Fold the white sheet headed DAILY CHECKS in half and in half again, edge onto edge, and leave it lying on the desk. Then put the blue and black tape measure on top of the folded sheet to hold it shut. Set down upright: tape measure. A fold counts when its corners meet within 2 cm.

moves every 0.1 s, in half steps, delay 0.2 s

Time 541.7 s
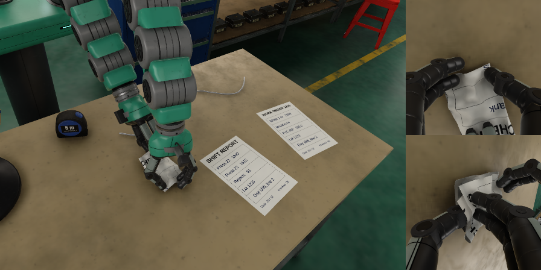C544 R491644373550571451549430447000t500493647i512506647m488506649e432539423 L502647355510598481407503463025t500521644i512481645m488477644e470555422

R498502501501500502500 Li500499500
Li500499500
hold
Rt500507497i500494498m500491496 Lt500502501i500499500m500499502
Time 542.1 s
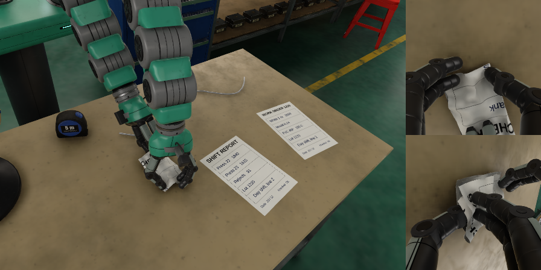C544 R491645373549572451549431447000t500493647i512506647m488506649e432539423 L502647355510598481407502463026t500522644i512480646m488477644e470555422

Rt500509496i500493497m500490496e496498485
Rt500510496e493496475
Re492496473
Rm500490495e491498476
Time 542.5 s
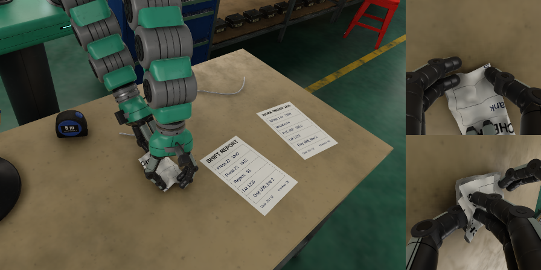C544 R491645373549572451549431447000t500493647i512506647m488506649e432539422 L502647355510598481407502463027t500522645i512478646m488477645e470555422

Re490500475
Re488500476
Re488502476
Re486504476
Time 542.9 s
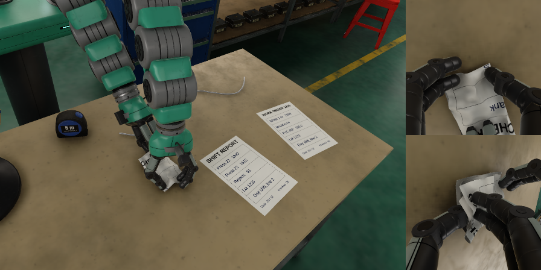C544 R491645373549572451549431447000t500494647i512506647m488506649e430538417 L502647355510598481407502463027t500522645i512478646m488477645e470555422

R500500503e484504474
Ri500492497e483506475
Re484508477
Re483508478
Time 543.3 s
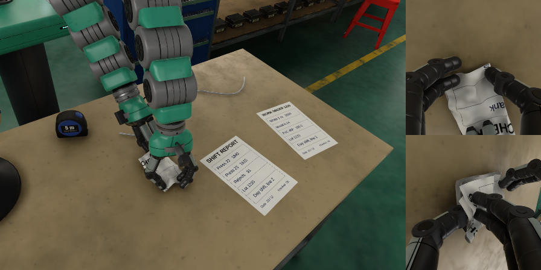C544 R491645373549572451549431447000t500494647i512506648m488506649e427539411 L502647355510598481407502463027t500522645i512478646m488477645e470555422

Re483510478
Re481512479
Re479512481
Re481514482
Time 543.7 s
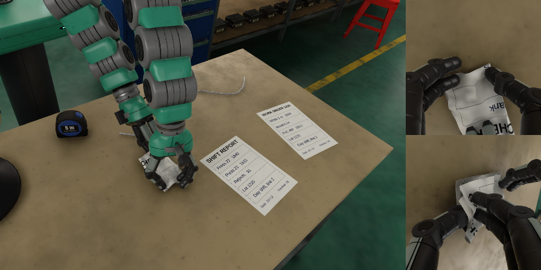C544 R491645373549572451549431447000t500494647i512506648m488506649e423541407 L502647355510598481407502463027t500522645i512478646m488477645e470555422

Re482512487
R500500500
R503500500500502500500
R503498500500504500500
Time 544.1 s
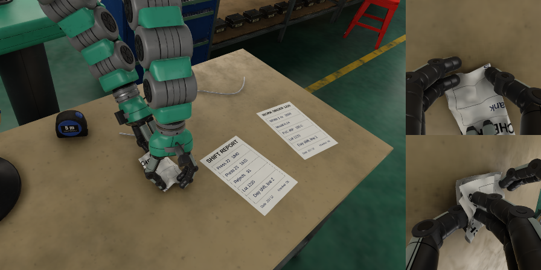C544 R490645373549572451549431447000t500494647i512506648m488506649e420544403 L502647355510598481407502463027t500522645i512478646m488477645e470555422

R506498501500504500500
R507498499500504500500
R507498499500506500500
R507498499500506500500
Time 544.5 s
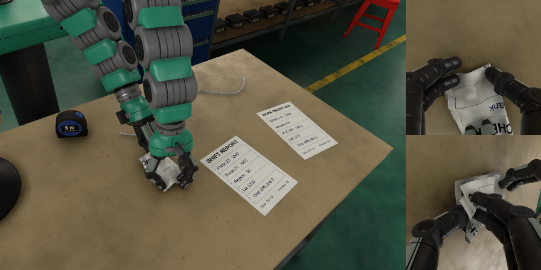C544 R491645373548573450548431446000t500494647i512506648m488506648e421544404 L502647355510598481407502463027t500522645i512478646m488477645e470555422

R507500499500506500500
R504502499
R504502499499504498500m500490496
R506502501500506500500
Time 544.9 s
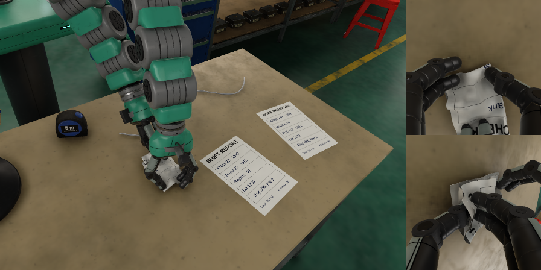C544 R493645373545573448546431444000t500494647i512506648m488505648e423544406 L502647355510598481407502463027t500522645i512478646m488477645e470555422

R506500501
R504500502500502500500
R503502500499502498500
hold
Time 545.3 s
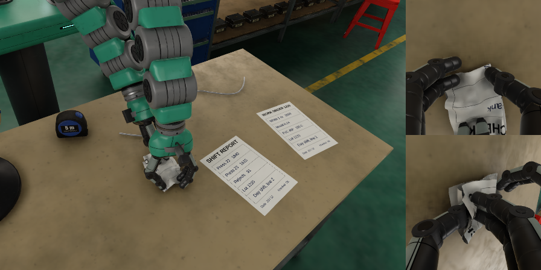C544 R494645373544573447544431442000t500494647i512506648m488505648e425544408 L502647355510598481407502463027t500522645i512478646m488477645e470555422

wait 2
R500498500
R498494501
R498492501
R498492501
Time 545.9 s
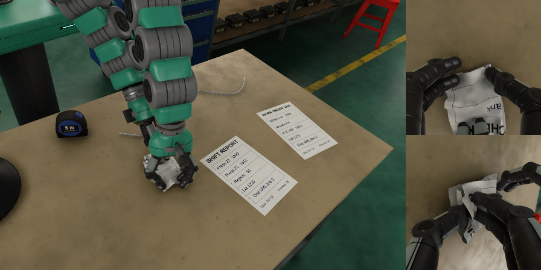C544 R494645373544572446543431442000t500494647i512506648m488505648e425544409 L502647355510598481407502463027t500522645i512478646m488477645e470555422

R498494501499500498500
R500494500498500497500
R502496499496500498500
R502496499495500497500
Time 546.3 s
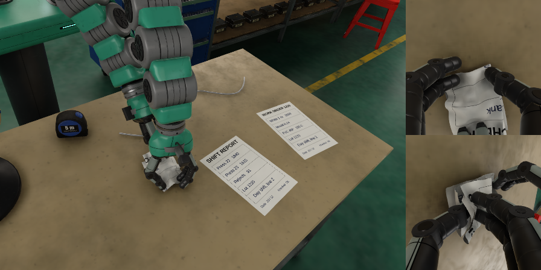C544 R493643373544572446543430443000t500494647i512506648m488505648e424543409 L502647355510598481407502463027t500522645i512478646m488477645e470555422

R502498499
R503498498498500497500
R503498495498500497500
R503500495
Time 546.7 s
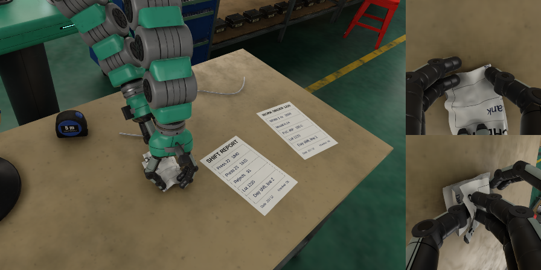C544 R493642373546569444541428445000t500494647i512506648m488505648e424544409 L502647355510598481407502463027t500522645i512478646m488477645e470555422

R505500493497500500500
R507500492
R505500493
hold
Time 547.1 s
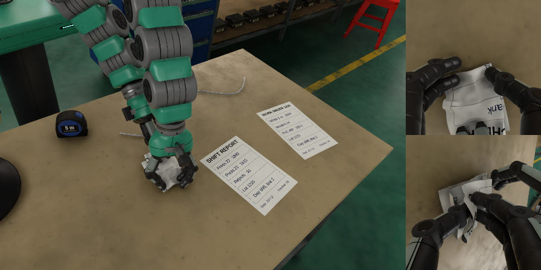C544 R494642372547568443540426446000t500494647i512505648m488505648e424544409 L502647355510598481407502463027t500522645i512478646m488477645e470555422

hold
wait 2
Rt500511495i500492496m500489495
R502504499i500491496
R503506498
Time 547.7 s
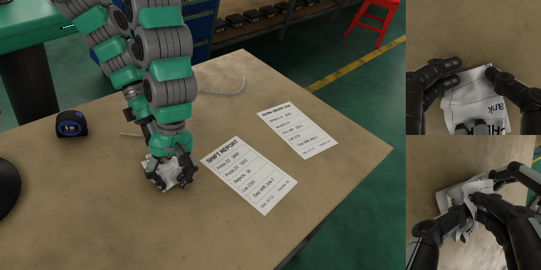C544 R495642371547567443540426446000t500494647i512505648m488505648e424545409 L502647355510598481407502463027t500522645i512478646m488477645e470555422

R503506498t500511494
R502504499503500500500
R500504500
R498504501501500502500
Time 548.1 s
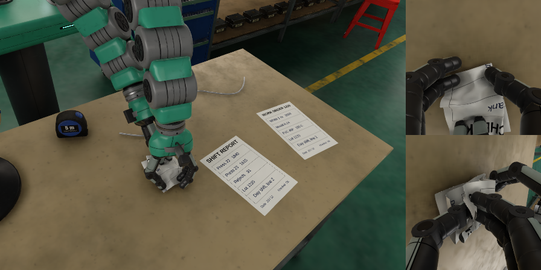C544 R495643371547567443540426446000t500494646i512505647m488505648e425545409 L502647355510598481407502463027t500522645i512478646m488477645e470555422

R498504501502500503500
R498504501
R497504500504500502500
R496504501
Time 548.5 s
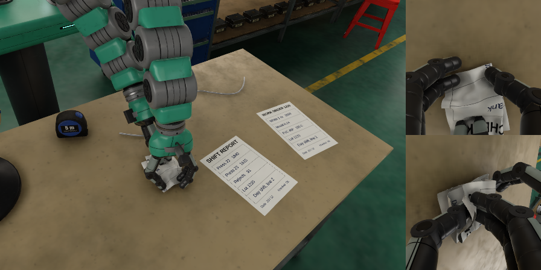C544 R495644371546569444541428445000t500493646i512505647m488504648e425545409 L502647355510598481407502463027t500522645i512478646m488477645e470555422

R497502500502500503500
R498504501502500503500
R498504501502500503500
R498504501
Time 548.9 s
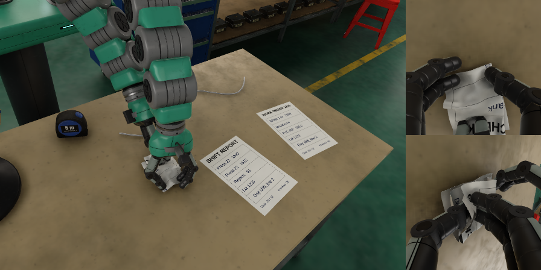C544 R494644372544571445543430443000t500493646i512505647m488504648e425544408 L502647355510598481407502463027t500522645i512478646m488477645e470555422

R498504501
R498504501
R498504501
R498504501
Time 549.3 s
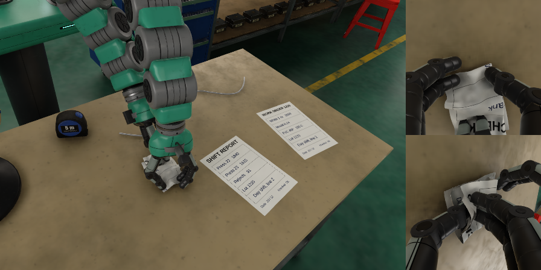C544 R494645372544572446543431443000t500493646i512505647m488504648e426544408 L502647355510598481407502463027t500522645i512478646m488477645e470555422

hold
R498502501
hold
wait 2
R500502500
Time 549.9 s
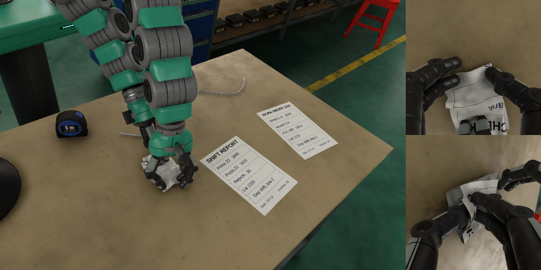C544 R494646372544572446543431443000t500493646i512505647m488504648e425545408 L502647355510598481407502463027t500522645i512478646m488477645e470555422

R500504500
hold
hold
R500504500
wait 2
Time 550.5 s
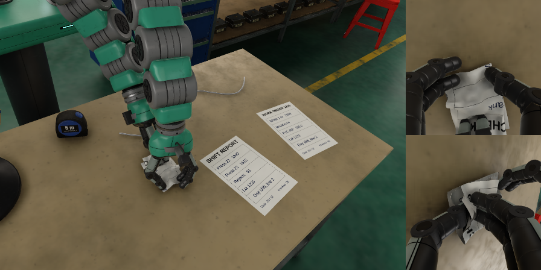C544 R494646372544572446543431443000t500493646i512505647m488504648e426545408 L502647355510598481407502463027t500522645i512478646m488477645e470555422

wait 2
L500500500500500500500
R500504500 L497498500
L497488500
L498476504
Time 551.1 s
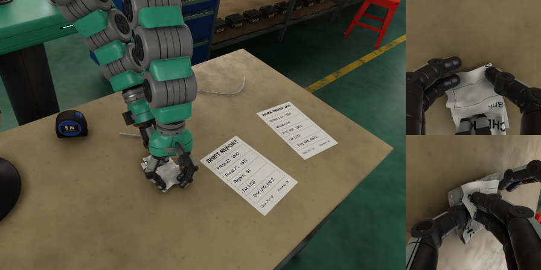C544 R494646372544572446543431443000t500494646i512505647m488504648e426545408 L502646356510598481407502463028t500523645i512478646m488477645e470555422

L498474504501498502500t500503500i500497500m500499500
R500504500 L498478504501494502500
L498486504503490500500t500502500
L497490505504486502500
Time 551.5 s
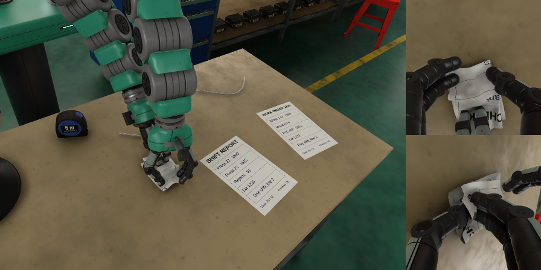C544 R494646372544572446543430443000t500494646i512505647m488505648e426545408 L501643356510598481407502463030t500524645i512478646m488476646e469552422

L497494505507486502500
L496494508506486501500
L496496508506484501500
L497496510504484502500
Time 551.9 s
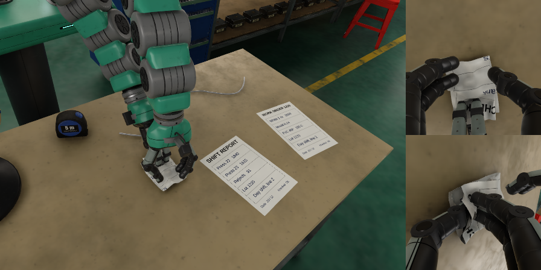C544 R494646372544572446543430443000t500494646i512505647m488505648e426545408 L501641357510598484410502456034t500526645i512476646m488475646e468551421

Rt500511495 L498498507504486502500
L495498507506488501500
L495500507506488501500
L496502508504488502500
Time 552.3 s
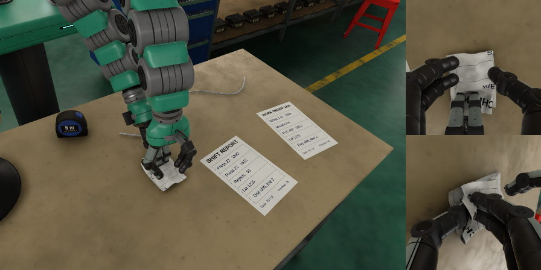C544 R494646372544572446543430443000t500494646i512505647m488505648e426545408 L500640359511599489417503445034t500526645i512475646m488475646e467550421

L496502508504492502500
L497500505503494500500
hold
L500500500501498502500
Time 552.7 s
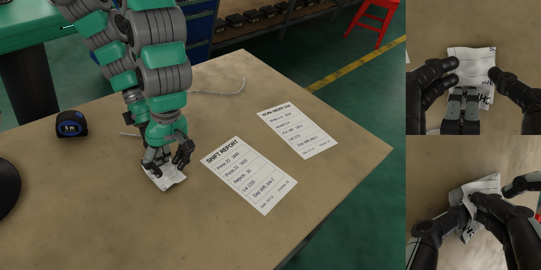C544 R494646372544572446543430443000t500494646i512505647m488505648e426545408 L499640361510599493421504439034t500526645i512475646m488475646e466550420

hold
L500500500500500500500
Li500492500
Li500489502
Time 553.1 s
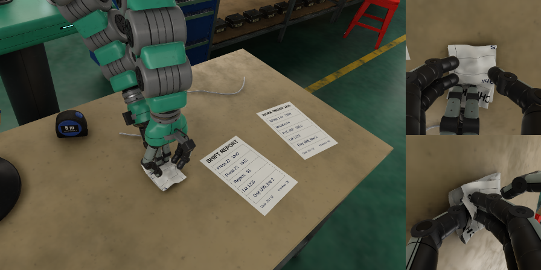C544 R494646372544572446543430443000t500494646i512505647m488505648e426545408 L499640361510599494422504437034t500526645i512475646m488475646e466550419

Li500489501
Li500489501
Li500489500
Li500489500
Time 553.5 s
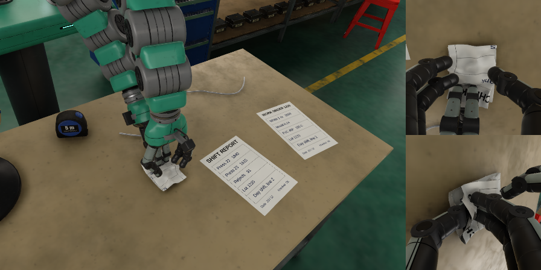C544 R494646372544572446543430443000t500494646i512505647m488505648e426545408 L499640361510599494422504437038t500526645i512466648m488475646e466550419

Li500489500
Li500489499
Li500489499
Li500490499
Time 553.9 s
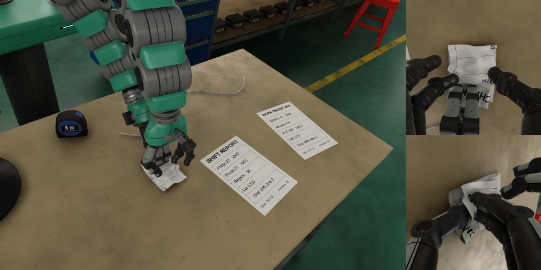C544 R494646372544572446543430443000t500494646i512505647m488505648e426545408 L499640361510599494422504437045t500526645i512453648m488475646e466550419

hold
Li500494500
Li500495500
Li500495500
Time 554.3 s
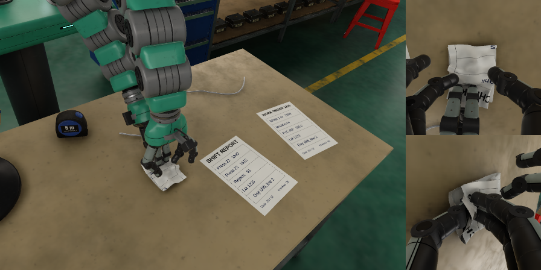C544 R494646372544572446543430443000t500494646i512505647m488505648e426545408 L499640361510599494422504437051t500526645i512442647m488475646e466550419

L498502501i500496500
L500506503
L499506506
L499506506500500503500
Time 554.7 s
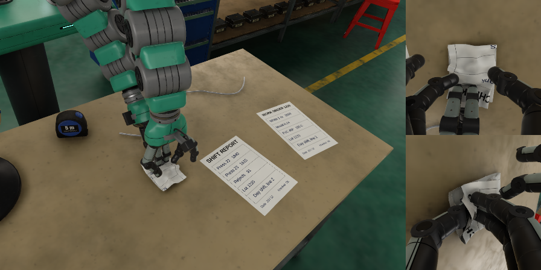C544 R494646372544572446543430443000t500494646i512505647m488505648e426545408 L499640361510599494422504437054t500526645i512435647m488475646e466550419

L499506506
L499508506
L497510502
L498510501
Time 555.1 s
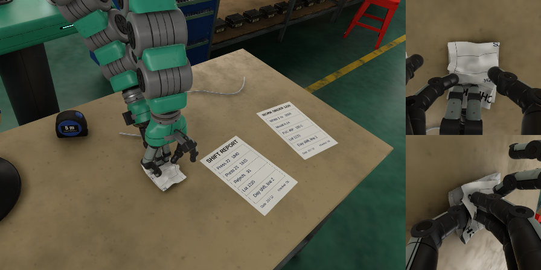C544 R494646372544572446543430443000t500494646i512505647m488505648e426545408 L499641362509599494422503437054t500526645i512434647m488475646e466550420

L500510500
L500510500
L500510497
L502508496500502500500
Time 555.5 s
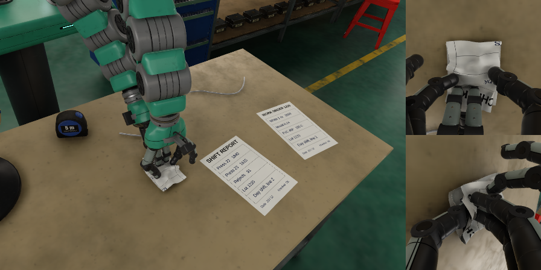C544 R494646372544572446543430443000t500494646i512505647m488505648e426545408 L498644363509599494422503437054t500526645i512434647m488475646e466551420

L503508498499504498500
L505506496499506498500
L505504493499506498500
L507504492498506497500
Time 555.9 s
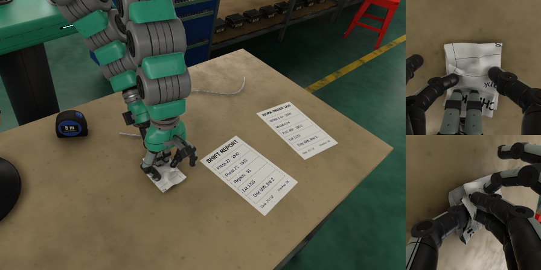C544 R494646372544572446543430443000t500494646i512505647m488505648e426545408 L499645362509599494421504439054t500526645i512434647m488475646e467552420

L505504493
R500504500503500500500 L500500500500500500500
L498500501
hold
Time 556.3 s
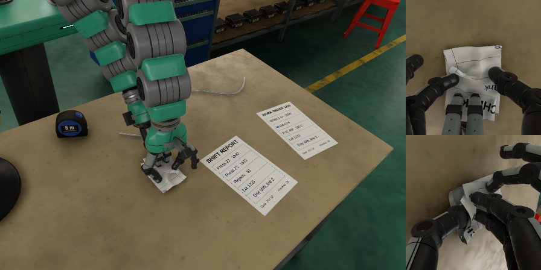C544 R494646372544572446543431443000t500494646i512506647m488505648e426545408 L500646361510599493419504441054t500526645i512434647m488475646e467553419

R498504501500500500500
hold
hold
hold
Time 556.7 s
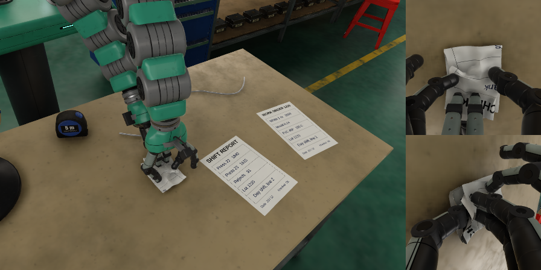C544 R494646372544572446543431442000t500494646i512506647m488505648e426545408 L499646362510599493419504441054t500526645i512434647m488475646e467553419

L500502500497502500500
L502502499
L503500498499504498500
L503500495499504498500
L505500493498504497500
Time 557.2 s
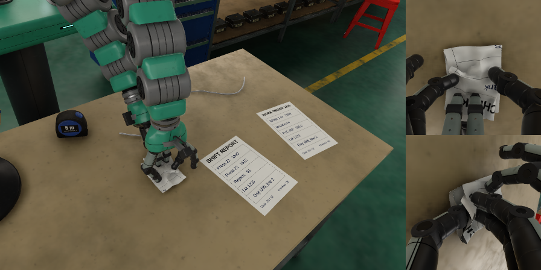C544 R494646372544572446543431442000t500494646i512506647m488505648e426545408 L499646362510599492419503441054t500526645i512434647m488475646e467552420

L505500493496504498500
L507500492496506498500
R500504503 L506500495498506497500
L505502496498506497500
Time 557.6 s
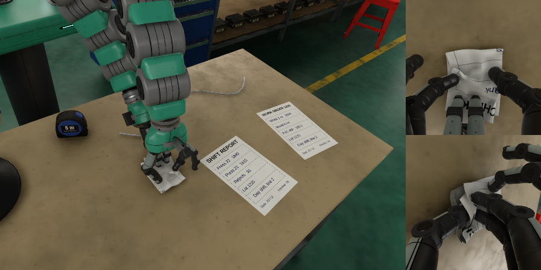C544 R494647372544572446543431442000t500494646i512506648m488505648e426545408 L500646360511599490417504444054t500526645i512434647m488475646e466552420

L502502496498506497500
L502502496496506498500
L502500496497506500500
R500504500 L503500498499504498500
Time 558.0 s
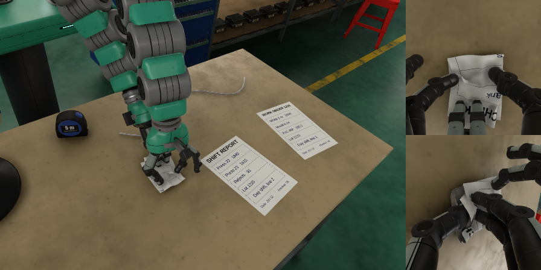C544 R494647372544572446543431442000t500495646i512506648m488505648e426545408 L501646359513598488416504447055t500526645i512434647m488475646e466552420

L502500496499504498500
L502500499499504498500
hold
hold
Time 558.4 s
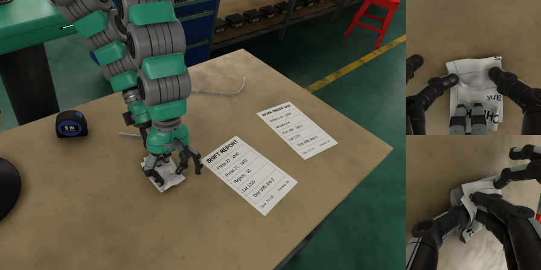C544 R494647372544572446543431442000t500495646i512506648m488505648e426545408 L501646359513598486413505450055t500526645i512434647m488475646e466552421

hold
L500504500
L500508500
L500512500
